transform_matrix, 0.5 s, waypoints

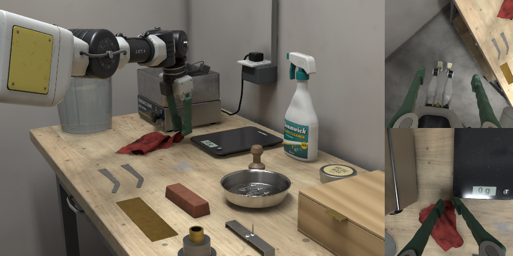R 838 -423 945, 17 -3 -98, -57 -82 -7, 24. L 433 -28 1208, 0 0 -100, 0 -100 0, 124. Camera -558 -918 1392, 91 30 -29, 31 -95 -3
right matrix: 0.804 -0.569 0.174 0.838 -0.573 -0.819 -0.033 -0.423 0.161 -0.074 -0.984 0.945; gripper: 0.024
left matrix: 1.000 0.000 0.000 0.433 0.000 -1.000 0.000 -0.028 0.000 0.000 -1.000 1.208; gripper: 0.124

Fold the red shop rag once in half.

right matrix: 0.780 -0.602 0.170 0.808 -0.608 -0.794 -0.024 -0.389 0.149 -0.085 -0.985 0.970
left matrix: 1.000 0.001 0.000 0.433 0.001 -1.000 0.001 -0.028 0.000 -0.001 -1.000 1.208
